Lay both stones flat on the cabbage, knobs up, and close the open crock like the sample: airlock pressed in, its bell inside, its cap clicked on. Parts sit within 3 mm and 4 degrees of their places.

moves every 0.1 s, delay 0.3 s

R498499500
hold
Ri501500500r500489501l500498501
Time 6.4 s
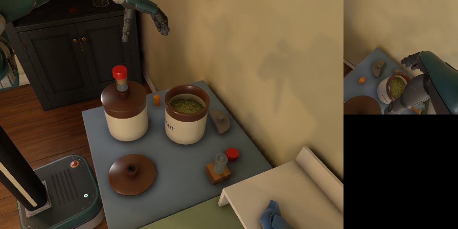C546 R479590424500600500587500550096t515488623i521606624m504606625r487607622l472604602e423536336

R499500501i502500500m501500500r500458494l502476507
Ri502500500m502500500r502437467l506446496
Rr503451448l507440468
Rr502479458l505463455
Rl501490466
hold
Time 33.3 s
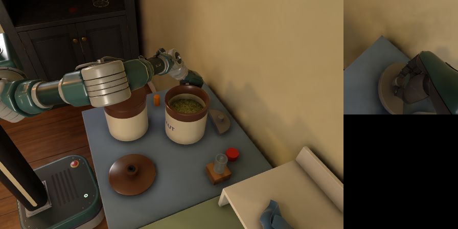C546 R519669447500600500589500546006t515532624i516561625m506545562r490543556l478542551e460591367

R499493500
R499485500
R498477500
R497471500t503522492i504479492
R498468502
R498467502
R498468501t504521492
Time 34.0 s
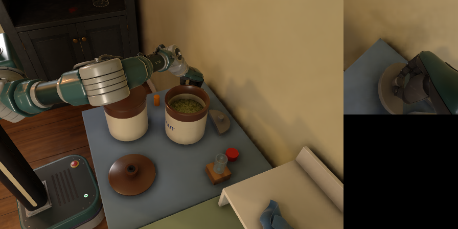C546 R519664447500600500589500546006t515532624i516561625m506545562r490543556l478542551e459589366

R498468499t503520493i501480492e496495497
R499468499
R499467499i502481492
R498468498500499500500t503519493
R497469494500498500500i503481493
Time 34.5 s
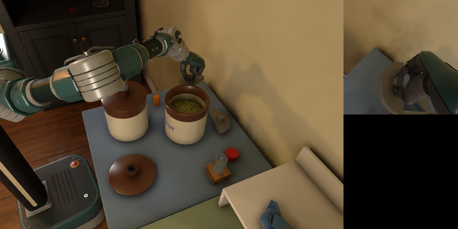C546 R519647447500600500589500546006t515532624i517561625m506545562r490543556l478542551e456584365

R495472489500496500500
R494474485500495500500t503521492i503480492
R493482479500494500500
R493490474500493500500
R492495471500493500500
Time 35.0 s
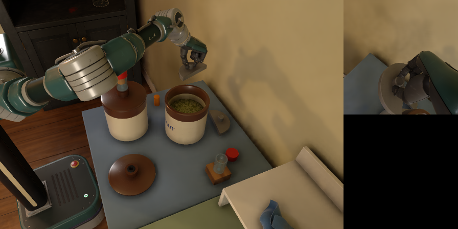C546 R518631445500600500587500549006t516532624i515561625m506545562r490543556l478542551e453580361

R491496472500493500500t502520493
R489497473500493500500
R488498473500494500500
R489500473500494500500
R489501473499494500500
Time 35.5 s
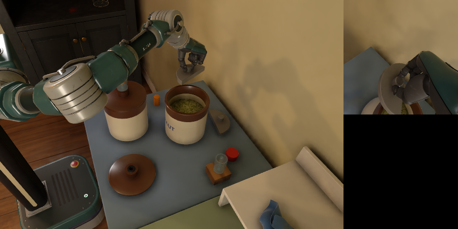C546 R515626431500600500581500559006t517532624i515561625m506545562r490543556l478542551e449583347

R490503476499495500500
R491504479500496501500t501519493
R493504484500497501500
R494503490500498500500
R496502496
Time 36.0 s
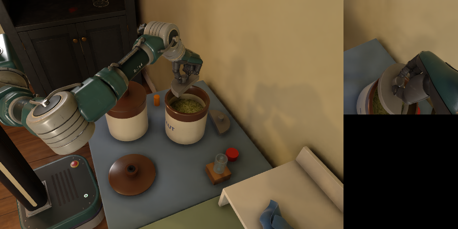C546 R510627417500600500574500568006t517532624i515561625m506545562r490543556l478542551e444590334

R498500499
hold
hold
R498501500
R498503499
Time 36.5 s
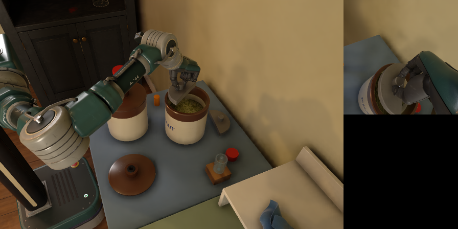C546 R508629412500600500572500570006t516532624i515561625m506545562r490543556l478542551e442594329

R499506499
R499508499
R498510500
R498510500
R499510500e502508498
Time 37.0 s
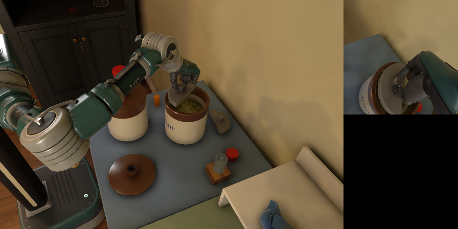C546 R508632411500600500572500570006t516532624i515561625m506545562r490543556l478542551e442595329

R498510500
R498510501t500520493
R499510501
R499510501
R499510500
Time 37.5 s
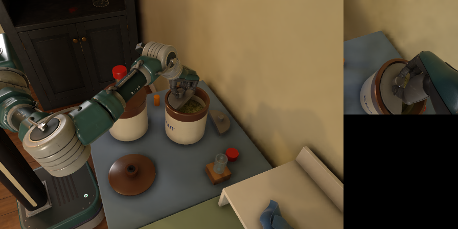C546 R507638411500600500572500570006t516532624i515561625m506545562r490543556l478542551e442598328

R499509500
R499509501
R498509501
R498508500
R498505500
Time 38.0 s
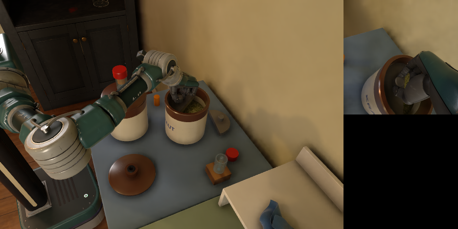C546 R508644411500600500572500570006t515532624i515561625m506545562r490543556l478542551e442599327

R498503500
hold
hold
R499502500t501510497i502490497
Rt501500500i500499500
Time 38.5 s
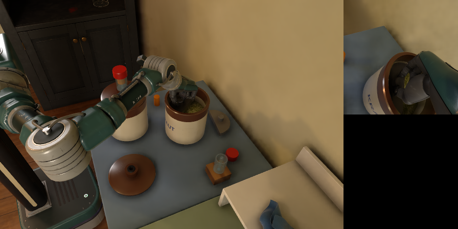C546 R508647411500600500572500570006t515532624i515561625m506545562r490543556l478542551e442600327

Rt500499500i500501500
Rt500499500i500502500
Rt500499500i500502500
Rt500498500i500503500
Rt500495500i500506500m500499504r500498503l500498502
Rt500494500i499507500r500499503l500499503
Rt500494501i499507501m500498507r500498506l501498506
Rt500495501i499506501m500499507l500500504
Rm500500506l500500502
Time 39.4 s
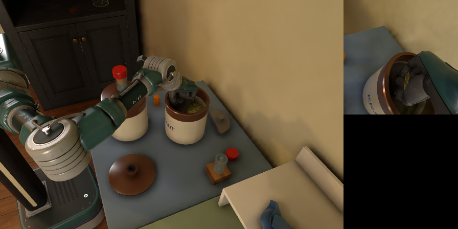C546 R508647411500600500572500570012t515528624i516565625m506544565r490542557l478541552e443600327

Rr500500502l500500502
Rt500499500i500502500m500501502r500499504l501499503
Rt500506499i500495499r500500502l501499502
Rt500511498i501490498m500500497r500500498l500500498
Rt501517496i502484496l500500497
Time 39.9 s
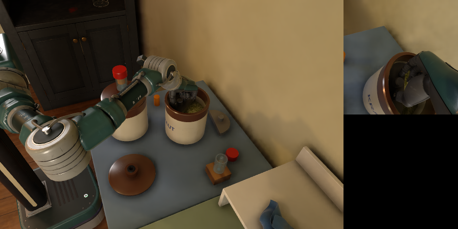C546 R508647411500600500572500570018t515524624i515571625m507543573r490541563l478540558e443600327

Rt501514496i502487497m500500497r500500497
Rt500493502i499507502m500500502r500500502l500500502
Rt500491502i499508502l500500502
R499496500t500490502i499509502
R499488500t500492501i499507501m499500502r500500502l500500501
R498480500t500498500i500502500
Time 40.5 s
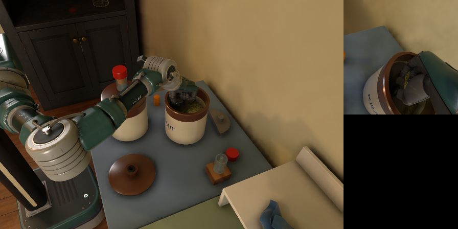C546 R508648411500600500572500570007t515531623i516563624m507543571r490540562l479539557e443600327

R497477500t500502500i500498500m500500501
R497477501
R498478501t500502500i500498500
R499482501
hold
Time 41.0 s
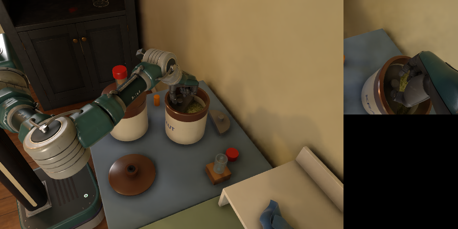C546 R507641411500600500572500570020t515522625i515571626m506543574r490540566l478539559e442598327

hold
hold
R503493501t500498500i500502500
R508487503
R517485505
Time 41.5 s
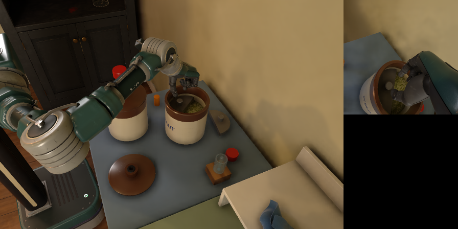C546 R507634411500600500572500570018t515524625i515570626m506543574r490540566l478539559e442596328

R525487506500499500500e512494518
R530492505501496499500
R532498504501494498500
R533500503502492496500
R533500503502490496500
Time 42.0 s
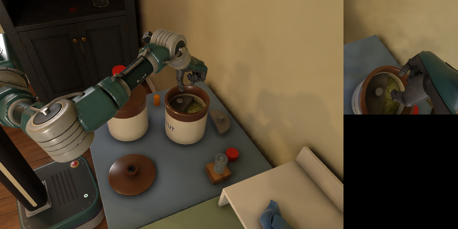C546 R515629413499600500571500570020t515522625i515572626m506543574r490540566l478539559e445592334

R533501503502490497500
R532504503502491497500e516504528
R530510502502493497500
R525515501501494498500
R518521501500496499500
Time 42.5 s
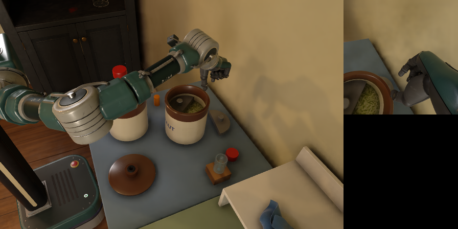C546 R533629414503600503559495580020t515522625i515572626m506543574r490540566l478539559e453593345

R511521502500498499500
R506518501501499499500
R504513501
R502507500500500500500
hold
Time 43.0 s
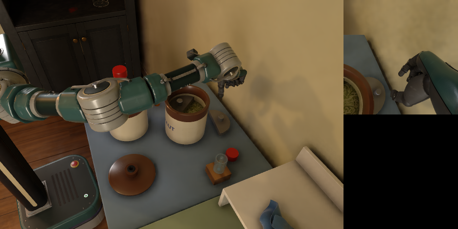C546 R546638415505600505551493586020t515522625i515572626m506543574r490540566l478539559e459598356

hold
hold
hold
hold
R498502500
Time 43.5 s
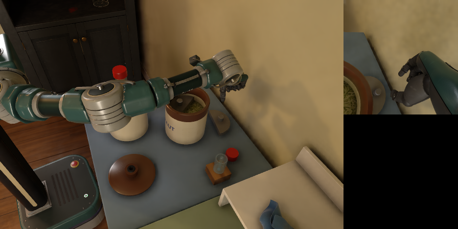C546 R548641415505600506551492586020t515522625i515572626m506543574r490540566l478539559e460600357

R498508500e501508502
R498517500e501516502
R498522501e501522502
R498522501e501524502
R498519500e501523503
R498512500e501518503
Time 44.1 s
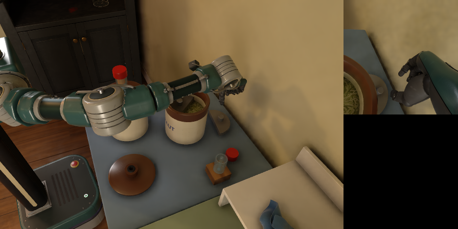C546 R547647415505600506551492586020t515522625i515572626m506543574r490540566l478539559e460603357

hold
hold
hold
hold
R499500500
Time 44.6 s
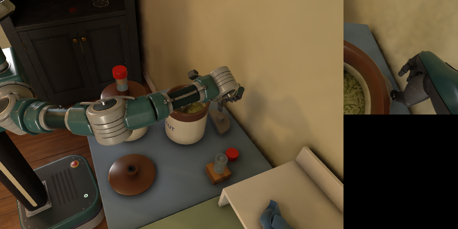C546 R547654415505600506551492586020t515522625i515572626m506543574r490540566l478539559e460612357

R499501500
R498504500
R498509500
R499514500e501502501
R499517500
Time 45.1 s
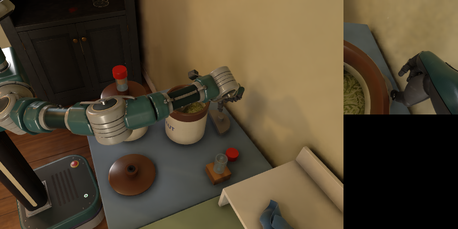C546 R548654415505600506551492586020t515522625i515572626m506543574r490540566l478539559e460612357

R499517500e501502502
R499518500
R500517501e502501506
R500517501
R499514501e502500506
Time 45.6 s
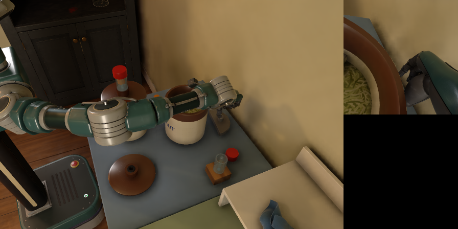C546 R548663415505600506551492586020t515522625i515572626m506543574r490540566l478539559e460613357

R498513501
R498509501
R498506500e501502503
hold
hold
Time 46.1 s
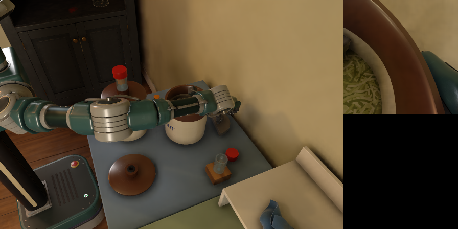C546 R548671416505600506551492586020t515522625i515572626m506543574r490540566l478539559e461613359

Rt500499500
Rt500499499
Rt500506500i500494500
R498501501t500511500i500493500
Ri500493499
Rt500505500i500493500
Rt500502499i500495499
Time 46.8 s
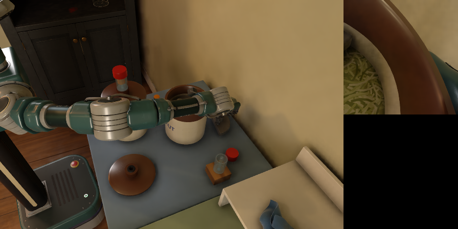C546 R548672416505600506551492586019t515523624i515570626m506543574r490540566l478539559e461613359

Rt502515495i503483495m500500498r500500498l501500499
Rt503527489i505474488m500500497r500500497l501500497
Rm500500497r500500497
Rt503526490i505475489m500500497r500500497l500500497
Rt503525491m500500497r500500497
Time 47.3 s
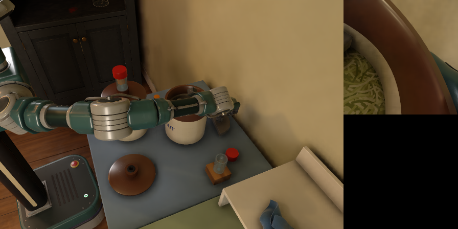C546 R548672416505600506551492586006t515532624i516562625m507544573r490540565l479539559e461613359

Rt503524491i505475490m500500497r500500497l500501498
Rt503523491i505476490m500500497r500500497l501501498
Rt502522492i504478491m500500497l500501498
Rt502521493i504479492m500500497r500501497l500501498
Rt502520493m500500497
Rt502519493l500501498
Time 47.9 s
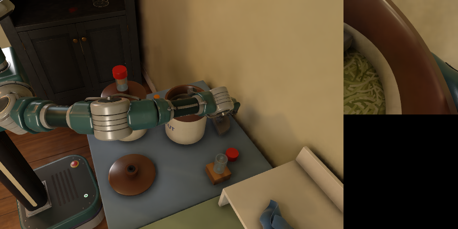C546 R548672416505600506551492586005t515533624i515562625m507544568r490540560l479540554e461613359

Ri503480492m500501498r499501499
hold
Ri503479492r500502499
hold
R499497500
R499495500
R498492500t502521493
R498490500
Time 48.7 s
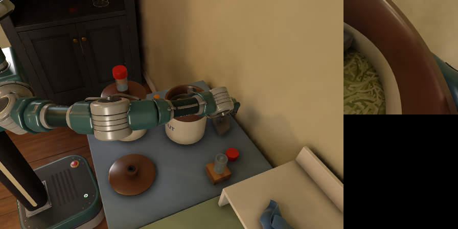C546 R548672416505600506551492586006t515533624i515562625m507545563r490543556l478542551e461613359

R498490500
R499492501t502520493
hold
R498497501t502519494i503481493
hold
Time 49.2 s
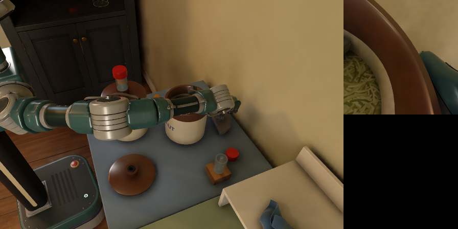C546 R548669415505600506551492586006t515532624i515562625m507545563r490543556l478542551e461611359

hold
hold
R498492500t502517494i503482494
R498485500
R498476502i503483494
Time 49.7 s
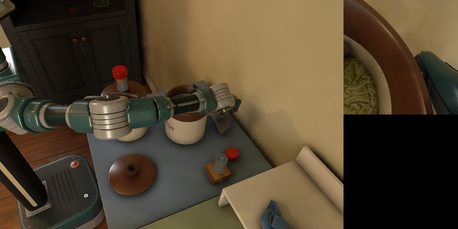C546 R548669416505600506551492586006t515532624i515562625m507545563r490543556l478542551e461611359

R498470503t502516495
R498468502i503484494
R498468501t502515495
R497469500
R497469500t501517494
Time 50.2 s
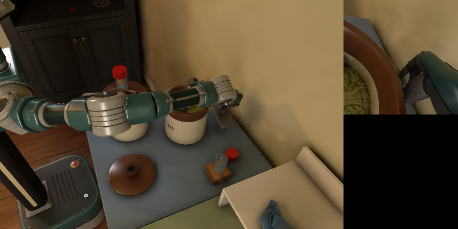C546 R548660416505600506551492586006t515532624i516562625m507545563r490543556l478542551e460608360

R498470499t502518494i502483494
R498469498t502519493i502482493
R498469498t502520493e503500508
R497470498
R493473495500504500500i503481493
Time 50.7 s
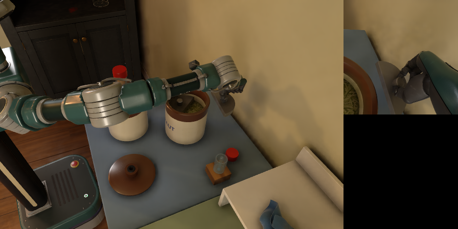C546 R548644416505600506551492586006t515532624i516562625m507545563r490543556l478542551e458603363

R487475494500508500500
R483480493500512500500
R482487493499513500500
R482493494500513500500
R482497495500513500500
